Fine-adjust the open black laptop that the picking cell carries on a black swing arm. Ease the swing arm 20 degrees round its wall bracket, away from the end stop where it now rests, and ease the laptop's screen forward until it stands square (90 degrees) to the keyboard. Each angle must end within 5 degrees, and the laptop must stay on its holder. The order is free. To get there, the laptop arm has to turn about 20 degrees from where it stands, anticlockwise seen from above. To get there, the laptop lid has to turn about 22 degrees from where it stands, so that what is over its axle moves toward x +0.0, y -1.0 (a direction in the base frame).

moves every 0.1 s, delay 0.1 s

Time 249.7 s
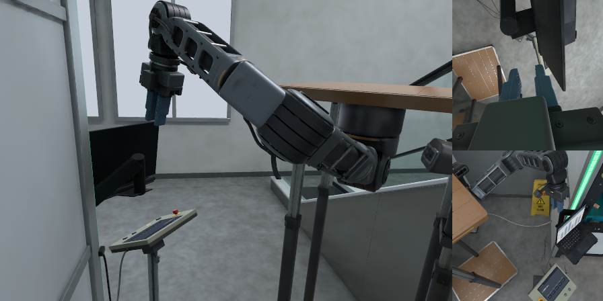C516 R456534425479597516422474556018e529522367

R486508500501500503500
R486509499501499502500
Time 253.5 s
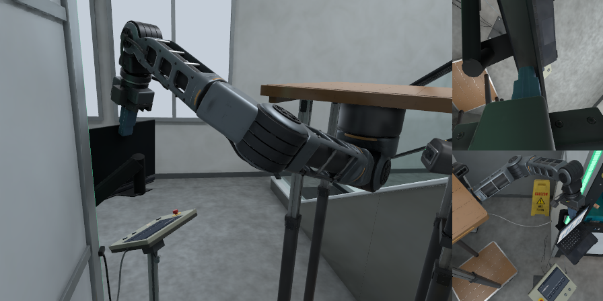C516 R437542427472594520423466554000e520528372

R497499503
R497499503
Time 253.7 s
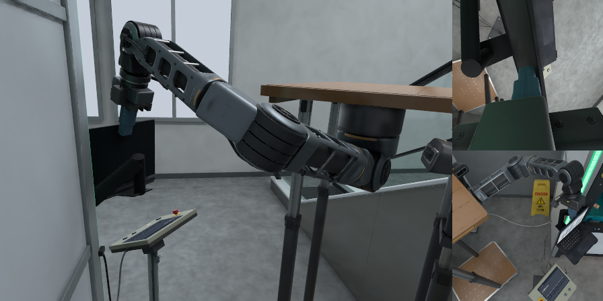C516 R437542428472594520423466554000e520528373

R498499503
R498498503
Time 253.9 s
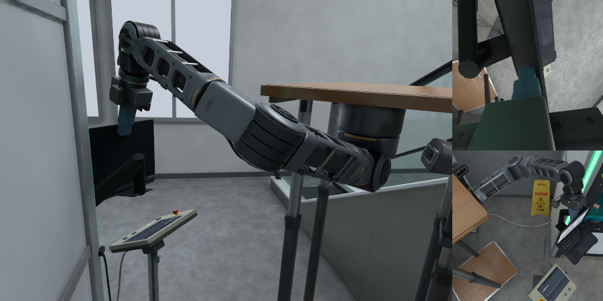C516 R436542428472594520423466554000e519528374

R497498504
R497499504
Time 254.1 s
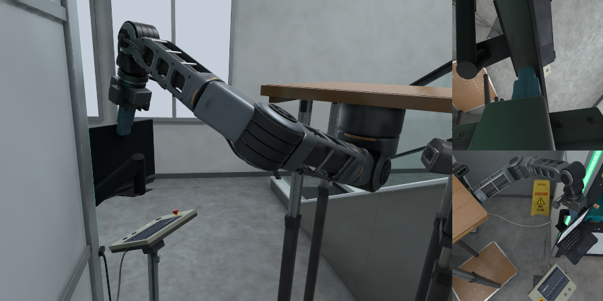C516 R435542429472594520423466554000e519528374

R498499503
R498499503
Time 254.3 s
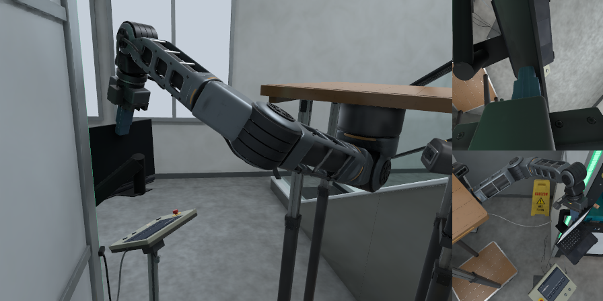C516 R434542429472594520423466554000e518528375

R498499503
R498499503
